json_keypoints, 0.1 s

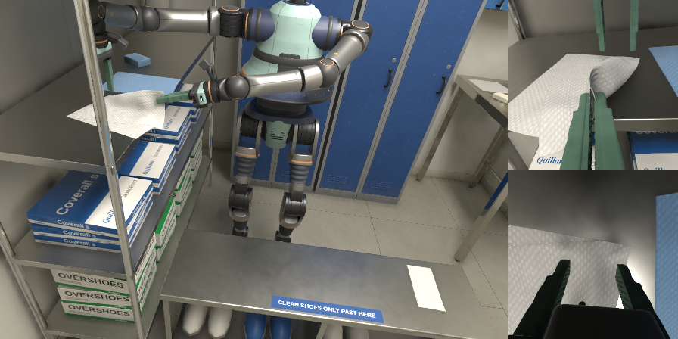R 420 -555 1089, -3 0 -100, -98 20 2, 48. L 455 -367 1099, 9 -96 -25, -100 -9 0, 2. Camera 1379 -42 1541, -82 -2 -58, -10 99 9
{"right": {"points": [423.1, -555.3, 1209.2, 453.5, -562.2, 1088.4, 386.7, -548.4, 1090.1]}, "left": {"points": [444.2, -251.5, 1128.7, 443.8, -368.3, 1099.0, 466.0, -366.3, 1099.1]}}

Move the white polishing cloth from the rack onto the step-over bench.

{"right": {"points": [419.5, -560.5, 1188.3, 449.2, -568.2, 1067.4, 382.8, -552.3, 1069.3]}, "left": {"points": [444.2, -251.5, 1128.7, 445.0, -368.2, 1099.1, 464.9, -366.4, 1099.2]}}
